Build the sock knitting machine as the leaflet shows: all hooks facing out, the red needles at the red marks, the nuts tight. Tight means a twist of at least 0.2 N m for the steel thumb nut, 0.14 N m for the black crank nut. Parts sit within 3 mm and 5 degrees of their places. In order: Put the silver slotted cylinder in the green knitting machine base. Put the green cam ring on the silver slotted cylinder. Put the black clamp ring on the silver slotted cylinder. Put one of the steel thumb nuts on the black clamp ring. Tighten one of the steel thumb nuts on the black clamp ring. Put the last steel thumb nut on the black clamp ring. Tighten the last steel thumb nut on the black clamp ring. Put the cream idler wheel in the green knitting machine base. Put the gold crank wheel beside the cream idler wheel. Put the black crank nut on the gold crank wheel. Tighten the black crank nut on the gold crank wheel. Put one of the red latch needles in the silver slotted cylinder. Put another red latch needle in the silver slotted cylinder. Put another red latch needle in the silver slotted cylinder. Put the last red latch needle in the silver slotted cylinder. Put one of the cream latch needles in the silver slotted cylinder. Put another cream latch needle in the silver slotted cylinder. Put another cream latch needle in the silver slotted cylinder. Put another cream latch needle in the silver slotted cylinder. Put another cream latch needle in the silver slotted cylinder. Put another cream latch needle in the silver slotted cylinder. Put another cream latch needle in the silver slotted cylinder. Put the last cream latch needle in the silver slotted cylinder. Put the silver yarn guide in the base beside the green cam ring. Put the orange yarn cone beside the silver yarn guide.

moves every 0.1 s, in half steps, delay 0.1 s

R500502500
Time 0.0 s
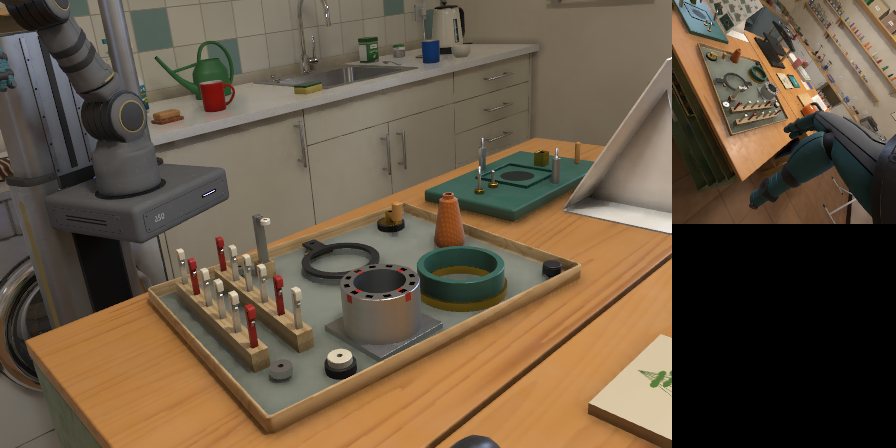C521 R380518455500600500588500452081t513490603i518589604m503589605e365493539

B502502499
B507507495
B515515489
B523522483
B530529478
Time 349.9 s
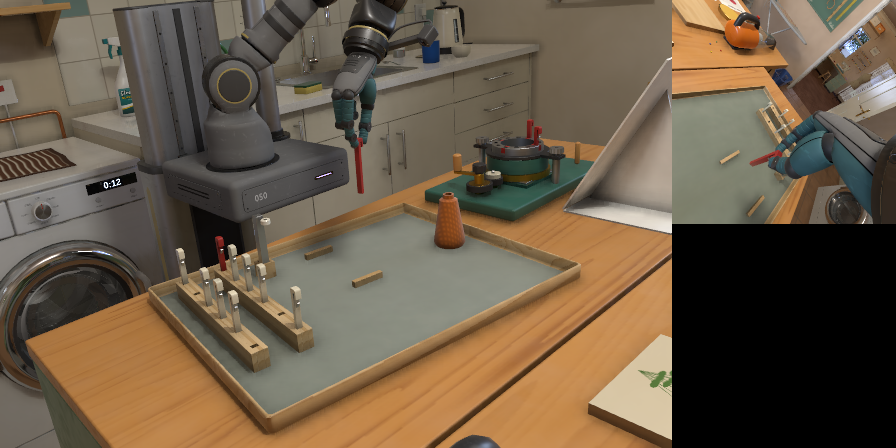C521 R503549462501600501444501417002t513529604i514550605m506538554e491495558

R571504548500418498500
R571502548498418498500
R571502548500418498500
R569502550500418498500
R567504552500418498500
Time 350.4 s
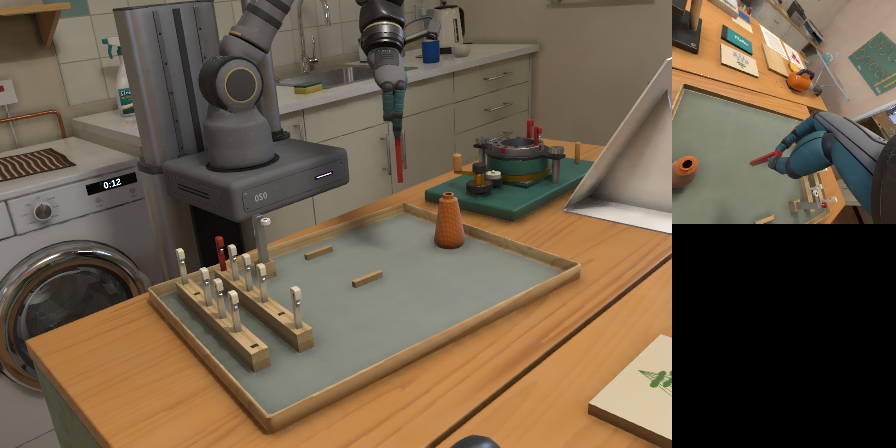C521 R517550471501600501497501400002t513529604i514550605m506538554e479486564

R565502554500418498500
R563502557500418498500
R559500559500418498500
R558502563500418498500
R558500565500418498500
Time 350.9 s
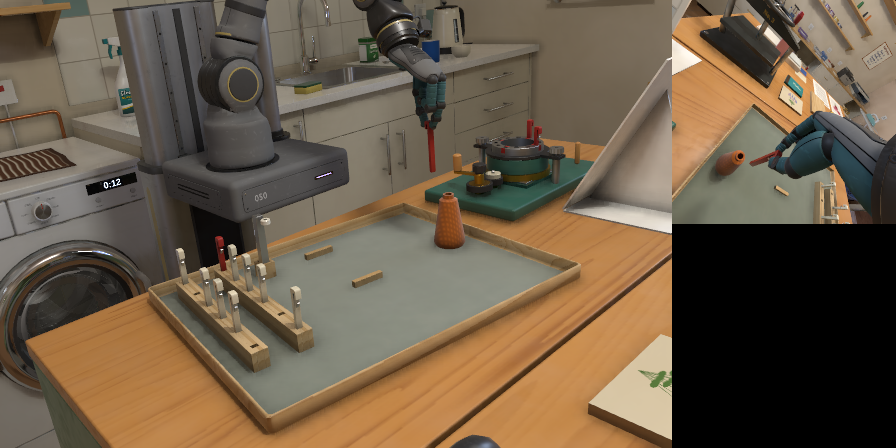C521 R529550482501600501550501413002t513529604i514549605m506538554e465477558

R558498565500418496500
R558498567500418496500
R558500569500418496500
R558502571500418498500
R560502573500418498500
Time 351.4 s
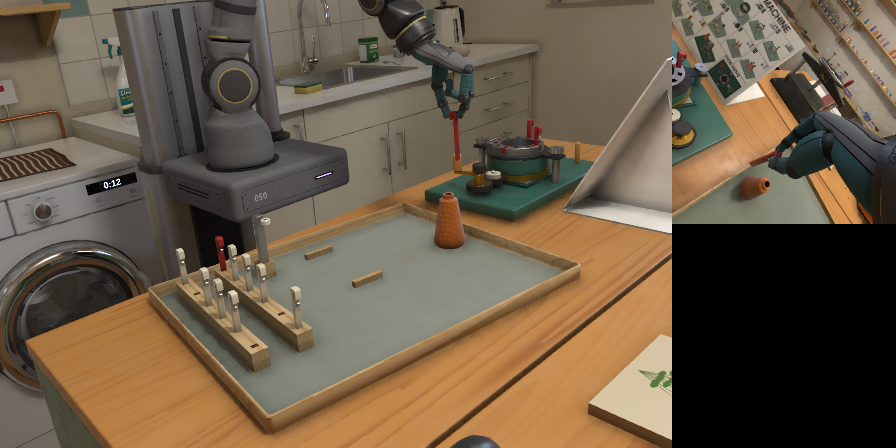C521 R541550495501600501588500452002t513529604i514549605m506538554e459475550

R560504577500416498500
R561506581500416496500
R561508587500416496500
R561510591500418496500e556524499
R564512597500418498500
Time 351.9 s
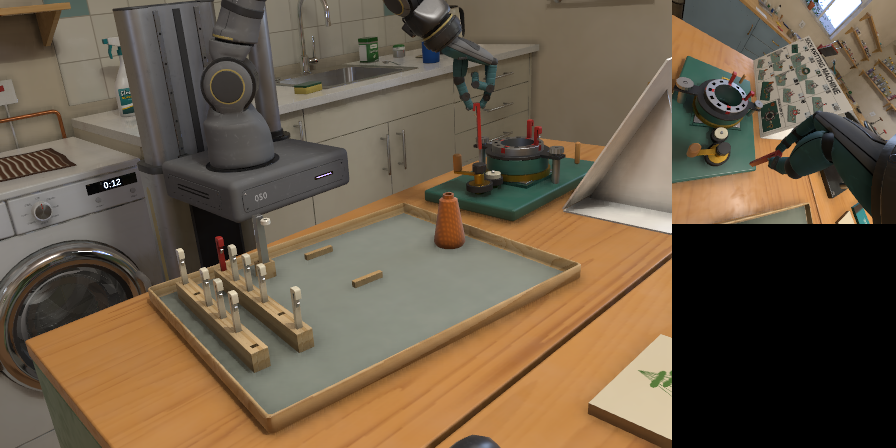C521 R553550510501600501600499506002t513529604i514549605m506538554e465477548

R564514601500418498500
R564518599500420498500
R559522595500428498500
R549526579502442498500
R535530558502458498500
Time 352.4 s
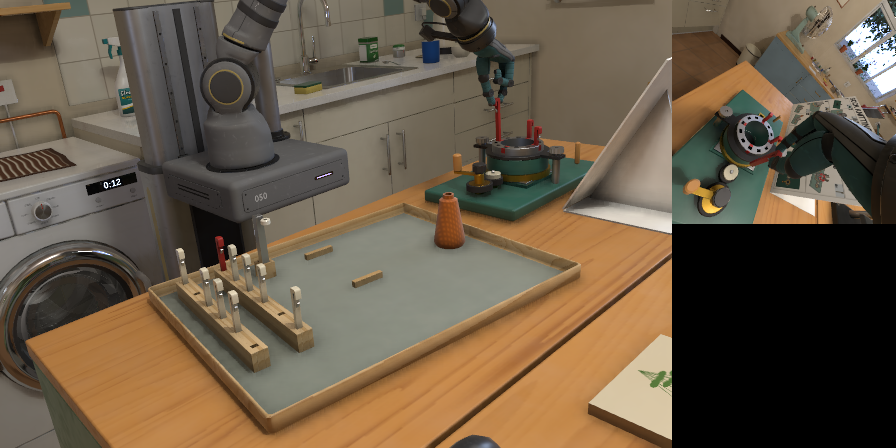C521 R565553528502600501583498555002t513529604i514549605m506538554e478483547

R520528535502474500500
hold
hold
hold
hold
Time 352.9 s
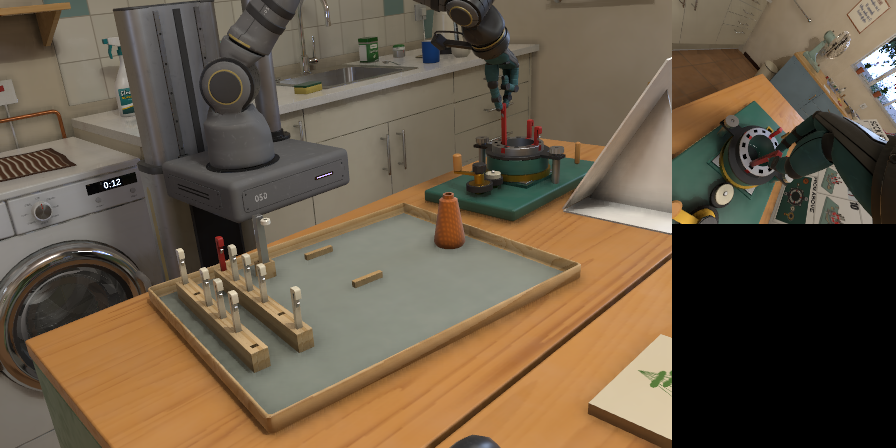C521 R569557535502600502574498567002t513529604i514549605m506538554e484488547

R500502498
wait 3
R504502498496500502500
R508500498492500504500
Rt500506498i500496499
hold
R502502500498500502500
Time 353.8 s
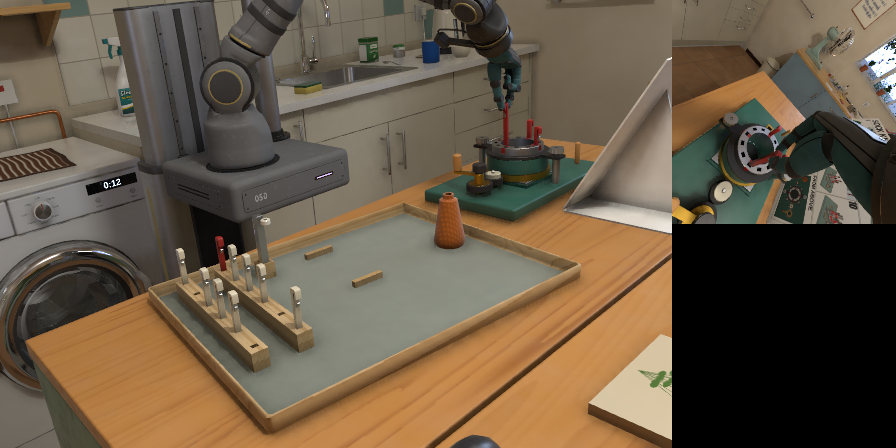C521 R570557534500600499574501567002t513529604i513550605m506538554e485489547

hold
hold
hold
R498502498502500498500
R496504498504500496500
hold
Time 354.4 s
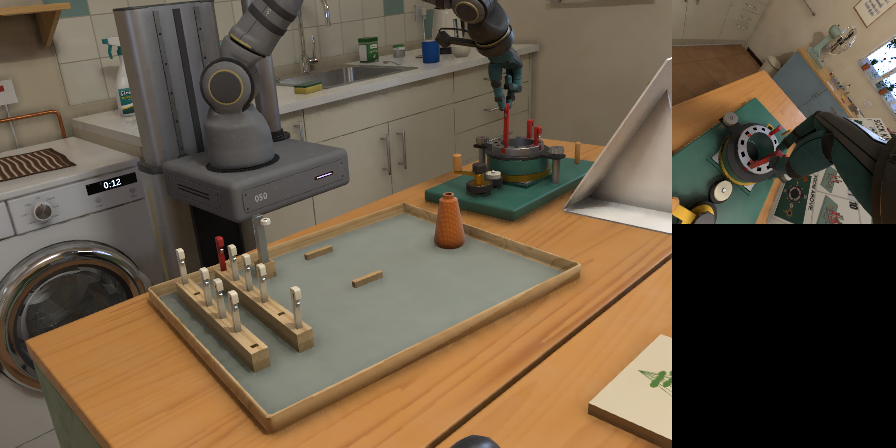C521 R570557534499600498574502567001t513530604i513550605m506538554e485489547

R498504498504500498500
R500510498
R500518498
hold
hold
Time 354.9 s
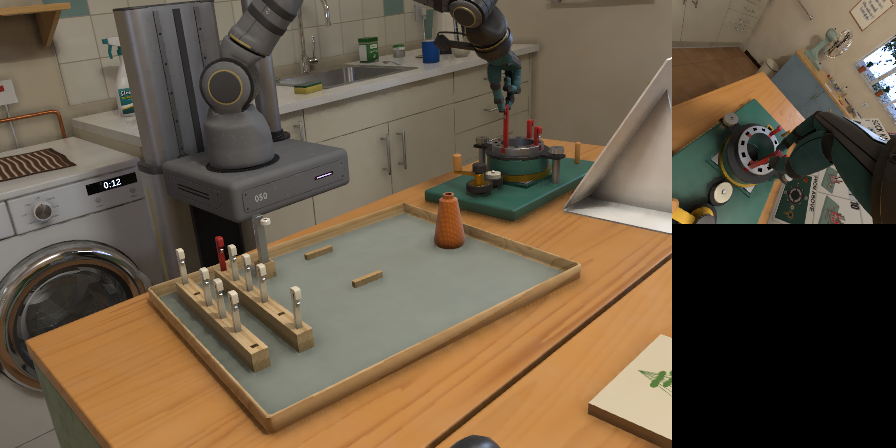C521 R570558534501600500574499567001t513530604i513550605m506538554e485489547

hold
R500504500i501495499
hold
hold
Rt501503499
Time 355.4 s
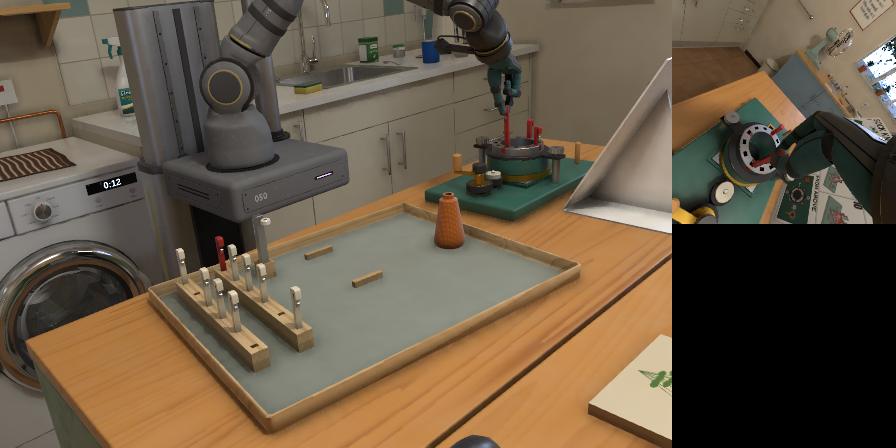C521 R570559534501600500574499567000t513533603i514547605m506538554e485489547

Rt501504499i500496499
hold
R498494498
R498486498
hold
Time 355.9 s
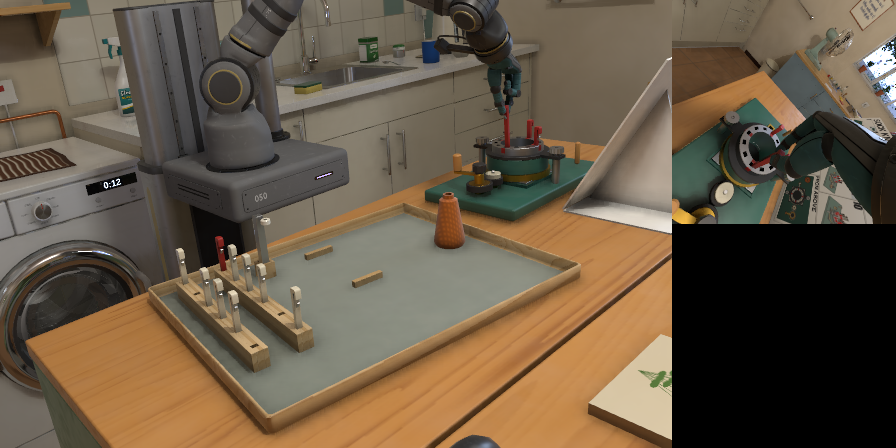C521 R570559534501600501574499567000t513532604i513548605m506538554e485489547

hold
R500498498
hold
hold
hold
R500504500506500500500
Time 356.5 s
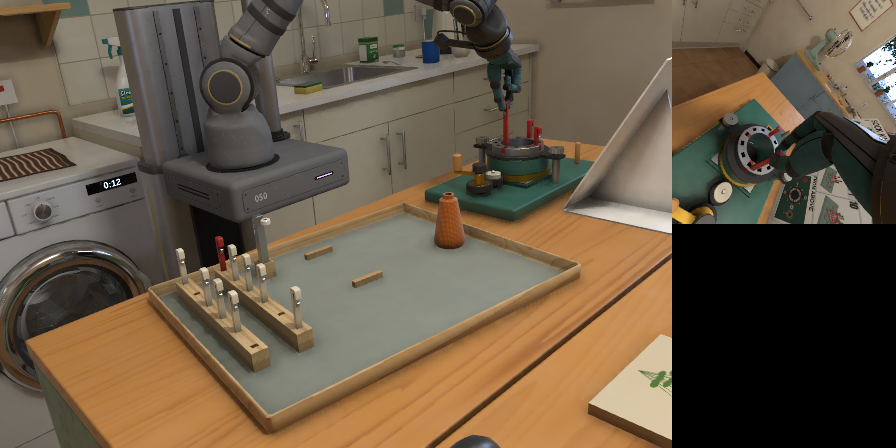C521 R570557534501600500574499567000t513531604i513548605m506538554e485489547

R500506502512500499500
R500506502512500499500
hold
R500502500504500500500
hold
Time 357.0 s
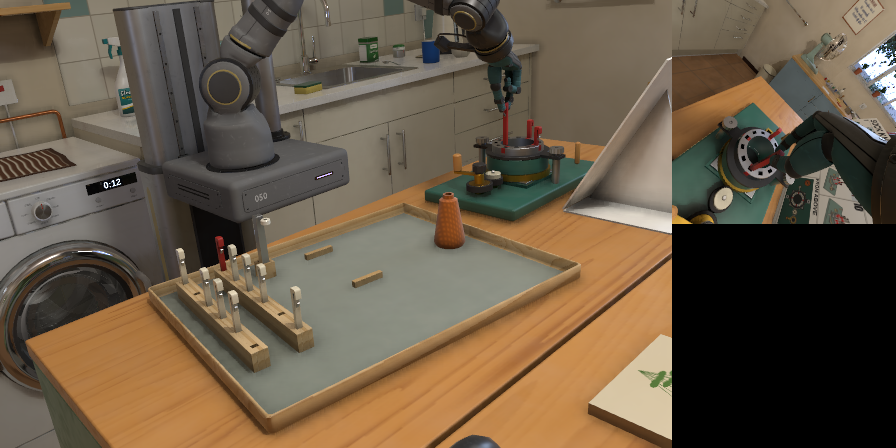C521 R570558535501600506574495567000t513531604i513548605m506538554e485489545

hold
hold
R498512500
R498520500
R498520500
hold
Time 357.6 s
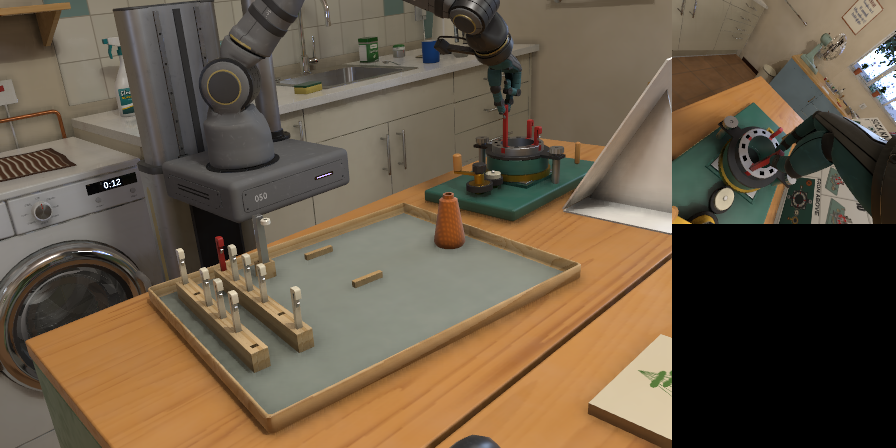C521 R570559535501600506574495567000t513531604i513548605m506538554e485490545

hold
hold
hold
R500516500
R498528500t500505499i501494498
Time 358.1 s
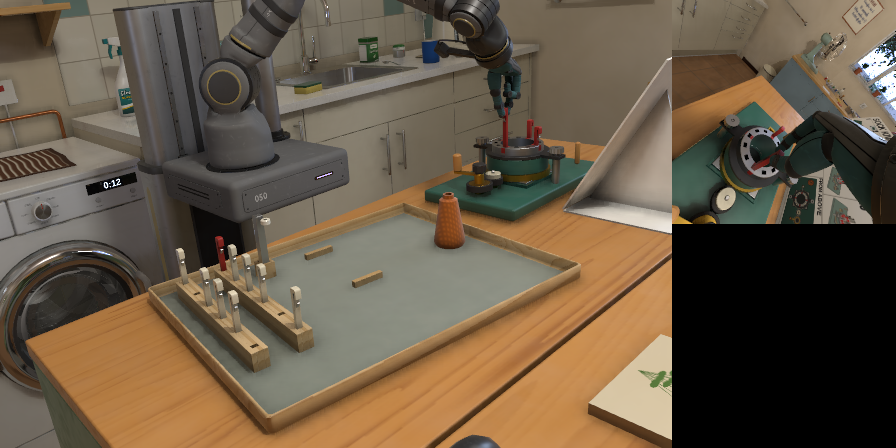C521 R570560535501600506574495567000t513531604i513548605m506538554e486490545

R498542500e514512503
R500546500
R500544500
R500540500
R500528500
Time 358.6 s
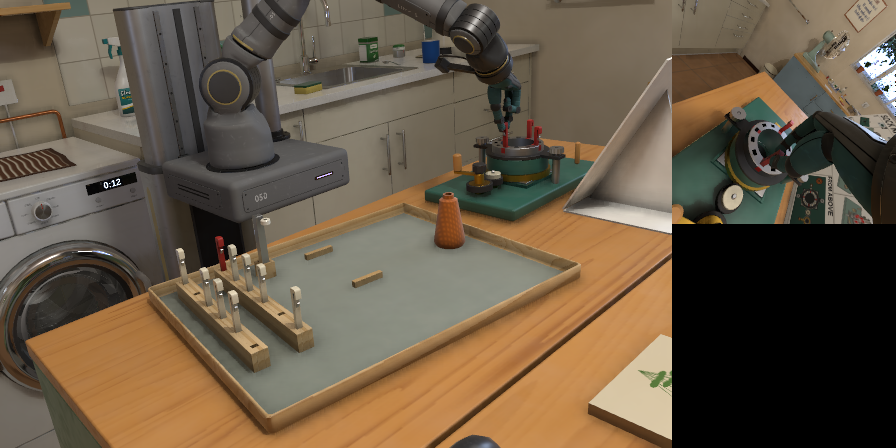C521 R570567535501600506574495567000t512531604i513548605m506538554e488492545

hold
hold
hold
hold
Rt501505499i501495499
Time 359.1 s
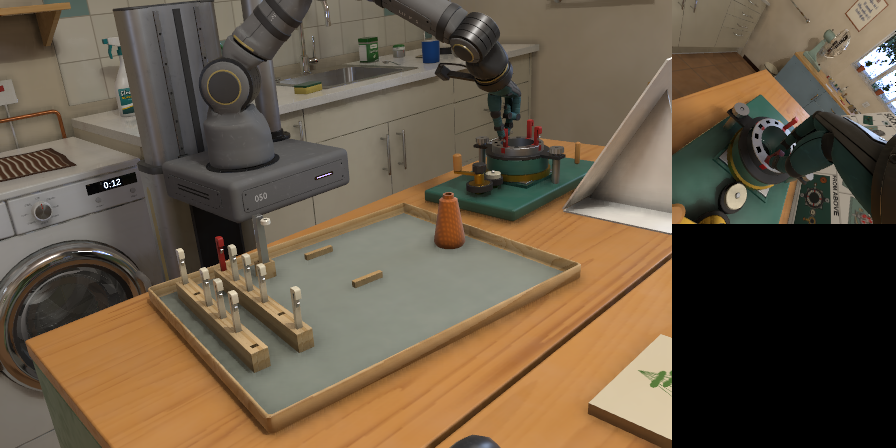C521 R570570535501600506574495567000t512530605i513549605m506538554e489493545

Rt500502499i500498499
Rt500500499i500500499
Rt500499500i500501500
Rt500499500i500502500
Rt500499500i500502500
Rt500495500i499505500m500500501
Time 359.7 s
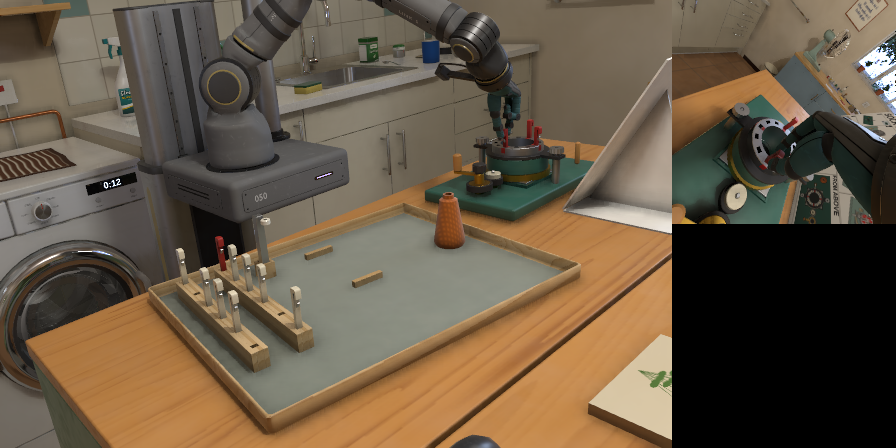C521 R570570535501600506574495567004t512527605i513551605m506538554e489493545

Rt500493500m500498503
Rt501495500i500504500m500498504
Rt500498500i500502500m500498504
Rm499501505
hold
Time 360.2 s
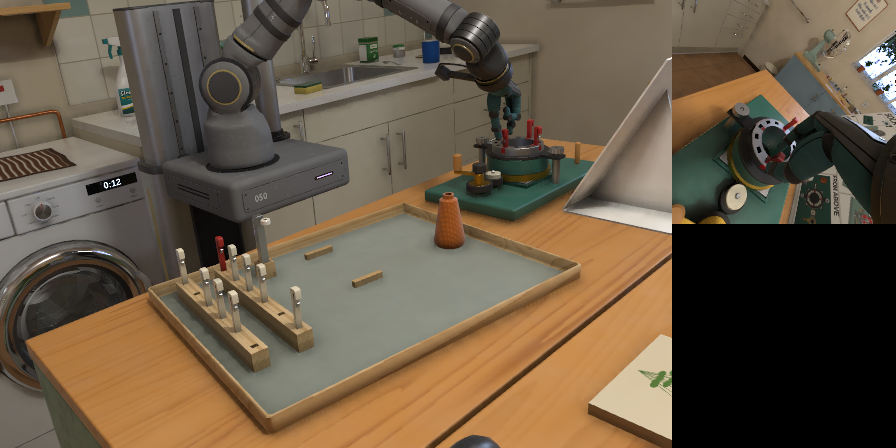C521 R570570535501600506574495567012t513522605i513556605m506535558e489493545

Rm500501503
Rm500500502
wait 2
R496484496502502500500
R492466492500506500500
R477458481500520502500
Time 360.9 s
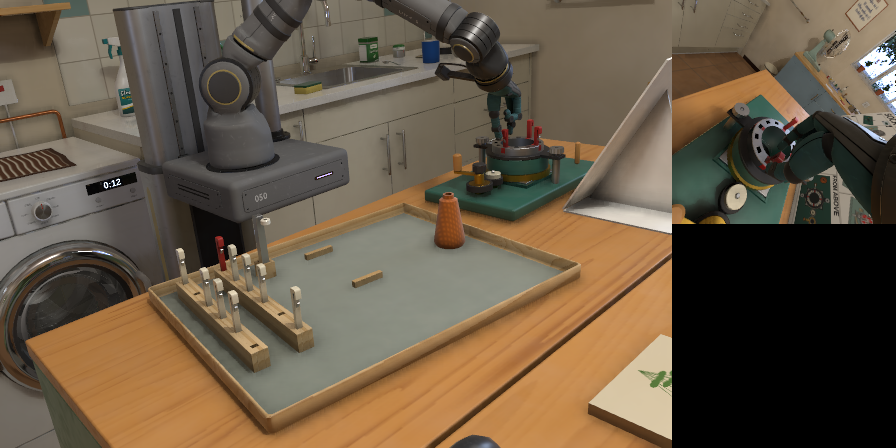C521 R570570535501600506574495567012t512522605i513556605m505536562e489493545

R460462470500534502500
R439470457500552504500
R423478448500566504500
R415484443500576504500
R411490441500580506500
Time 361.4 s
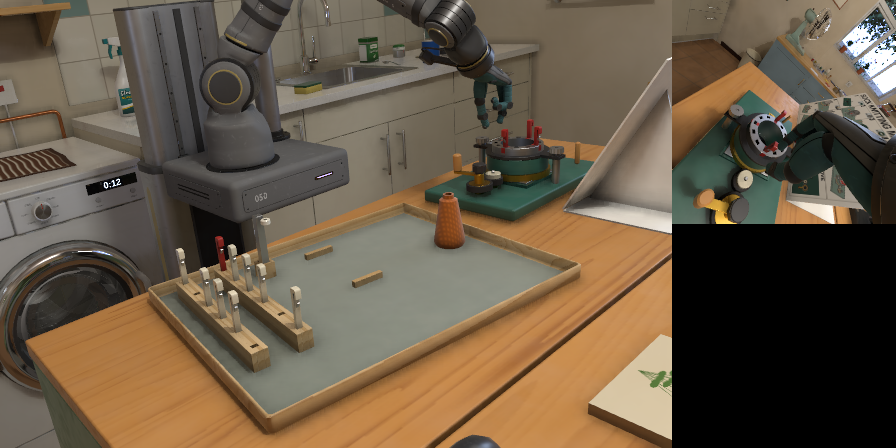C521 R562562529501600506588496548012t512522605i513556605m505536562e478484547

R413492445500580506500
R417494447500582506500
R421496450500582506500
R425498452498582506500
R431500456498578504500
